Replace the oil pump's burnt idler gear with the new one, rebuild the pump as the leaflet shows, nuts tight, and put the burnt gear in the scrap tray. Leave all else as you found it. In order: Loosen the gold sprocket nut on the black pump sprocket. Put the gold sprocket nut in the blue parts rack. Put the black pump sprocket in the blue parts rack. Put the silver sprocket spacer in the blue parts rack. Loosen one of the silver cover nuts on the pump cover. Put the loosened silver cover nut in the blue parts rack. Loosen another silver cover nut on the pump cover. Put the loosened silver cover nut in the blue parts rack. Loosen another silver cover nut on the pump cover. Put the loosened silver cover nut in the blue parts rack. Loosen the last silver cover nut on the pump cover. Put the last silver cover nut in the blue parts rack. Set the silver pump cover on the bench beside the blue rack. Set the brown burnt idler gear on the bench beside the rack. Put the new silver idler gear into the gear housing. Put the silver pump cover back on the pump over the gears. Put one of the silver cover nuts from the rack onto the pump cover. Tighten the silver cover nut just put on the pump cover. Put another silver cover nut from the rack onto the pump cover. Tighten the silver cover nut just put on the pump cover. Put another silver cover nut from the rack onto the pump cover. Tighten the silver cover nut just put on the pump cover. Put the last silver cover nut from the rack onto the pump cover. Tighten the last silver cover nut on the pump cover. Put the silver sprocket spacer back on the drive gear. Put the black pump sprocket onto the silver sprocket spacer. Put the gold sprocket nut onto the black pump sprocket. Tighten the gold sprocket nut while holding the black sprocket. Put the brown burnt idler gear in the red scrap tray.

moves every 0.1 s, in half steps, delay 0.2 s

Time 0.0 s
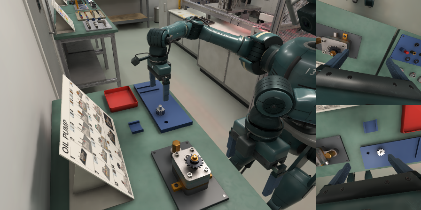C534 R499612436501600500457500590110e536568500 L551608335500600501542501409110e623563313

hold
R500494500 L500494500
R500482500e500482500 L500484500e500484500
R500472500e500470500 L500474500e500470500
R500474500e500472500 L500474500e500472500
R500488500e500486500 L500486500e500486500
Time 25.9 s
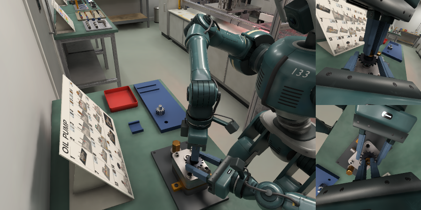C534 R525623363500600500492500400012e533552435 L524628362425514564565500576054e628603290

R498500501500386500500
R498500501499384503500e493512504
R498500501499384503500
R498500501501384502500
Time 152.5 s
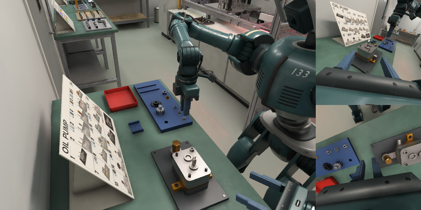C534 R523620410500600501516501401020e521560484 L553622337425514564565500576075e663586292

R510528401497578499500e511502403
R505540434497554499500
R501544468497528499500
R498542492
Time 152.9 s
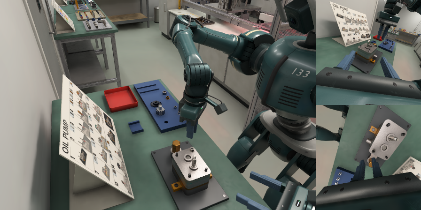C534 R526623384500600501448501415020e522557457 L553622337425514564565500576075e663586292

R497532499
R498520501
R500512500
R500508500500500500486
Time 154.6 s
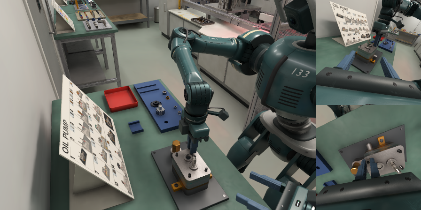C534 R526633379500600500536500407012e520567453 L553622337425514564565500576075e663586292

R504500503501382502500
R504500503503384501500
R502500504503384501500
R502500504500382500500
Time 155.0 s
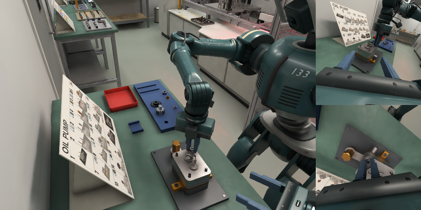C534 R526633379499600499595500470012e519570453 L553622337425514564565500576075e663586292

R502500504500384500500
R502500504501384502500
R502500504501384502500e500502500
R500500504501384502500
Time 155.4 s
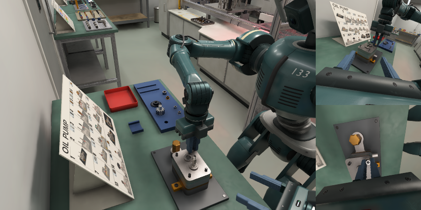C534 R526633379500600499583500555012e518573454 L553622337425514564565500576075e663586292

R499500503501384502500
R499500503502384504500
R499500503502382504500
R499500503501384502500
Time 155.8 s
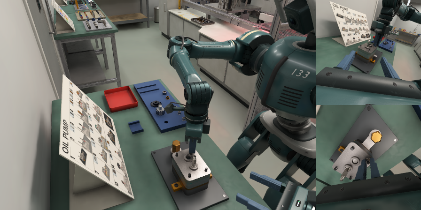C534 R526633379501600499510501600012e518575454 L553622337425514564565500576075e663586293

R501500502501384502500
R501500502501392502500
R500500500501420502500
R500500500500454500510
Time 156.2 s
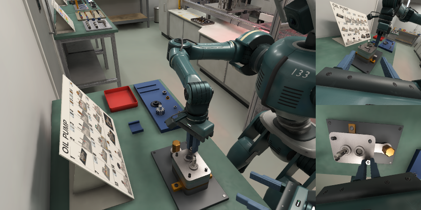C534 R526633380500600500428500570012e518577454 L553622337425514564565500576075e663586293

R500500500500480500507
hold
hold
R500500500500508500500
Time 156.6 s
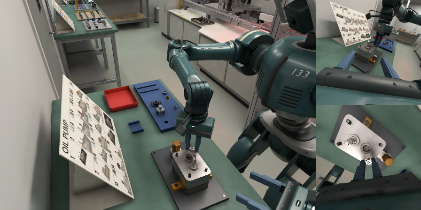C534 R526633380500600500406500535020e518578454 L553622337425514564565500576075e663586293

R500500500500548500500
R500500500500590500500
R502500499499608498500e501488502
R502500499499612498500
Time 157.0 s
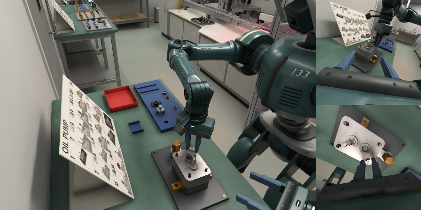C534 R526633380500600500413500549019e518578454 L553622337425514564565500576075e663586293

R500498500501614497500
R500500500501612497500
R500500500499612498500
R500500500500612500500e502486499
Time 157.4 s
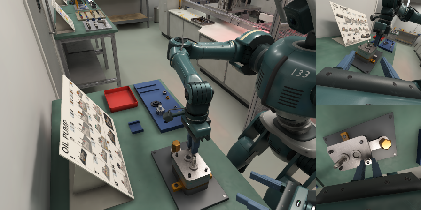C534 R526633379500600500479500598019e518576454 L553622337425514564565500576075e663586293

R500500500500612500500
R500500500499612498500
R500500500499610498500
R500500500499610498500
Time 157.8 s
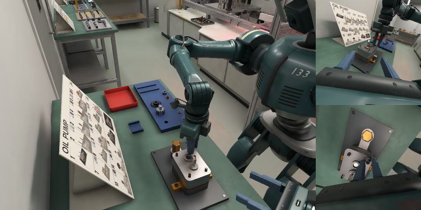C534 R526633379500600500561500579019e518573453 L553622337425514564565500576075e663585292

R500500500499612498500e504484498
R500500500500612500500
R500498500500614500500
R500500500499612498500
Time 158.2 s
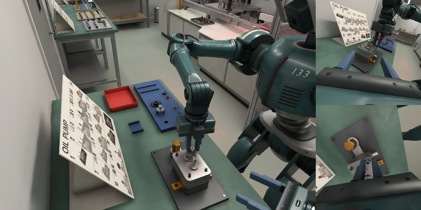C534 R526633380500600500600500506019e519571454 L553622337425514564565500576075e663586292

R498500501499612498500
R500500500499612498500
R502500499499612498500e505480497
R500500500501612497500
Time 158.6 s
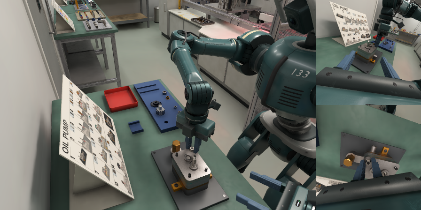C534 R526633380500600500569500428019e519569453 L553622337425514564565500576075e663586293

R500498500501612497500
R500500500500612500500
R500500500500610500500
R502500499499606498500
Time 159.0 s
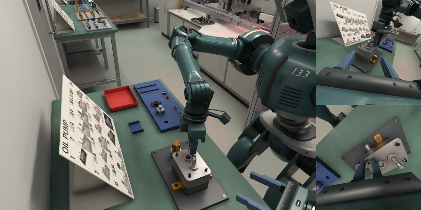C534 R526633380501600500489500401019e520565453 L553622337425514564565500576075e663586293

R500500500499570498500e507482496
R500500500500532500487
R500500500500510500500
R500500500
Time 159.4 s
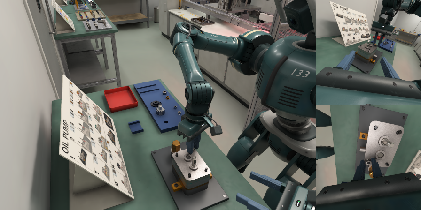C534 R526633380500600500425500434019e522560452 L553622337425514564565500576075e663586293

hold
R501500502502492499500
R501500502502450499500
R501500502501406502500
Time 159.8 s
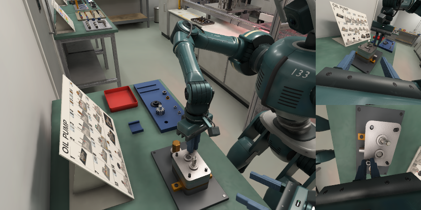C534 R526633379500600499423499436012e522560452 L553622337425514564565500576075e663586293

R501500502501386502500
R501500502501384502500
R501500502501384502500
R501500502500384500500
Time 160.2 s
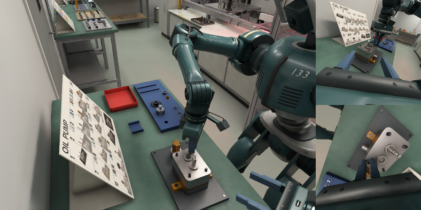C534 R526633379500600500472500404012e521564452 L553622337425514564565500576075e663586293

R500500500500384500500
R500500500501384502500
R500500500501384502500
R500500500500384500500
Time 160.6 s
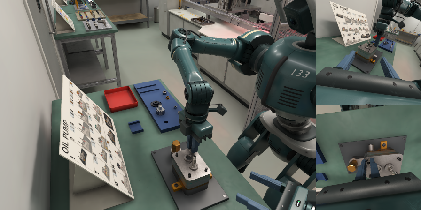C534 R526633380500600500558500418012e519568453 L553622337425514564565500576075e663586293

R502500499500384500500
R502500499500384500500
R502500499500384500500
R502500499498384501500
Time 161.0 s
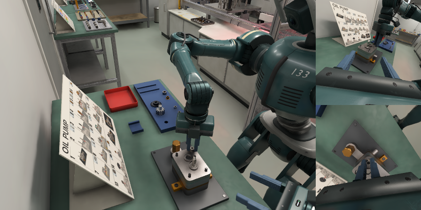C534 R526633380500600500600500494012e519571453 L553622337425514564565500576075e663586293

R503500501498384501500e498504501
R503500501501384502500
R503500501501384502500
R503500501501384502500
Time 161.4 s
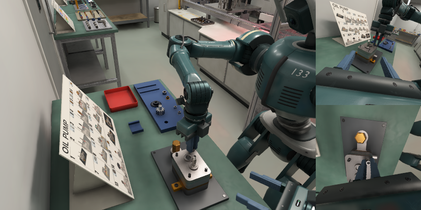C534 R526633380500600500567500574012e518573454 L553622337425514564565500576075e663586293

R503500501500384500500
R504500503500382500500
R504500503501384502500
R504500503503388501500
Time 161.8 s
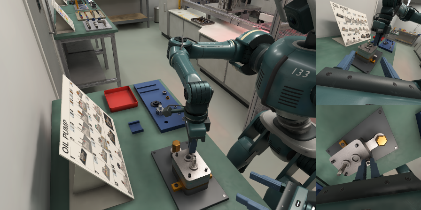C534 R526633379500600499484501599012e518575454 L553622337425514564565500576075e663585292

R504500503503398501500
R504500503503416501510
R502500504503452501507
R501500502500484500500
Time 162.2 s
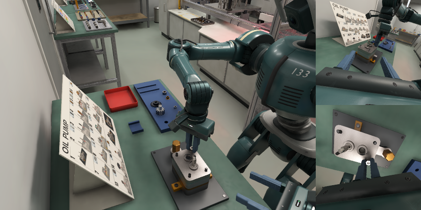C534 R526632379500600499416500554012e518577454 L553622337425514564565500576075e663585292

hold
hold
hold
R500500500500548500500
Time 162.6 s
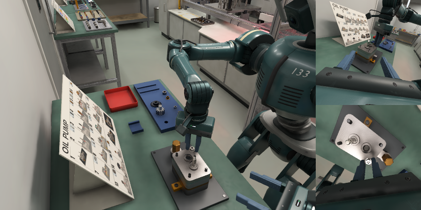C534 R526633380500600500406500534019e518578454 L553622337425514564565500576075e663585292

R500500500500596500500
R500500500499612498500e502486499
R500500500499612498500
R500500500501612497500
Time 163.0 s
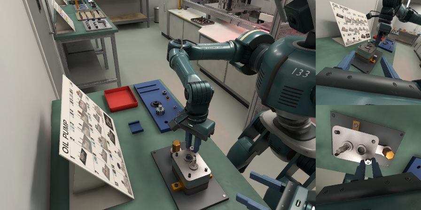C534 R526633380500600500440500580019e518576454 L553622337425514564565500576075e663586292

R500500500499610498500
R500500500500612500500
R500500500500612500500
R500500500499612498500
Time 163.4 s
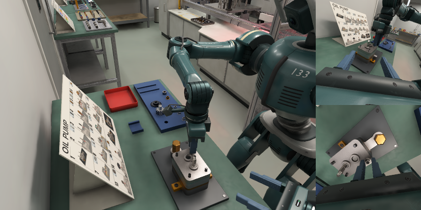C534 R526633380500600500522500598019e518575454 L553622337425514564565500576075e663586293

R500500500499612498500e502488499
R500500500499610498500
R502500499499612498500
R500500500499612498500
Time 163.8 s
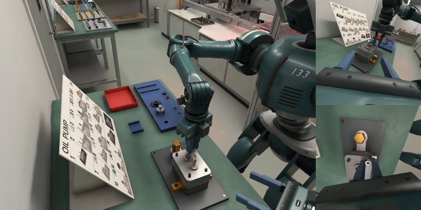C534 R526633380500600500583500556019e518573454 L553622337425514564565500576075e663586293

R500498500500612500500e504482498
R500500500502614499500
R502500499499614498500
R500500500499612498500
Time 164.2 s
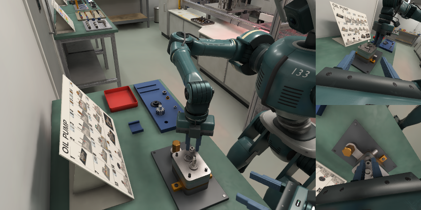C534 R526632380500600500597500474019e519571453 L553622337425514564565500576075e663586292

R498500501499612498500e504482500
R499500498500612500500
R500500500500612500500
R500500500499612498500
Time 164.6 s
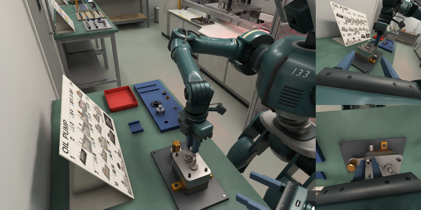C534 R526633380500600500542500409019e519567453 L553622337425514564565500576075e663586292

R500500500499612498500
R500498500499612498500
R502500499499606498500e507480496
R500500500501570497500
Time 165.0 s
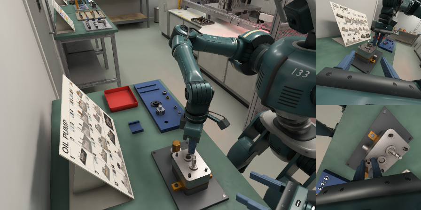C534 R526633380500600500459500409019e521564453 L553622337425514564565500576075e663586293

R500500500502532499487
R500500500500510500500
hold
hold
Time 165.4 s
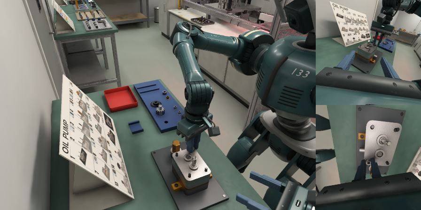C534 R526633379500600500423500436014e522561452 L553622337425514564565500576075e663586293

R501500502500492500500
R501500502500450500500
R501500502501406502500
R501500502501386502500
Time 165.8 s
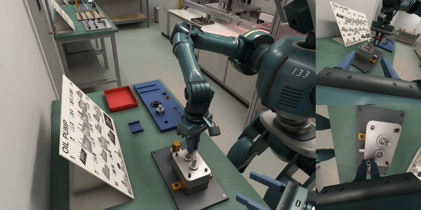C534 R526633379500600500428500431012e521561452 L553622337425514564565500576075e663586293

R501500502501384502500
R501500502501384502500
R501500502501384502500
R500500500500384500500
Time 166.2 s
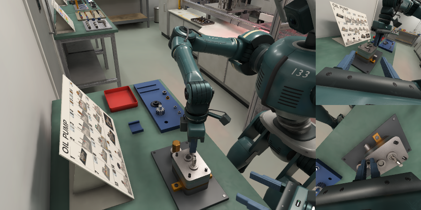C534 R526633380500600500505500400012e520565453 L553622337425514564565500576075e663586293

R500500500500384500500
R500500500501384502500
R500500500501384502500
R502500499500386500500
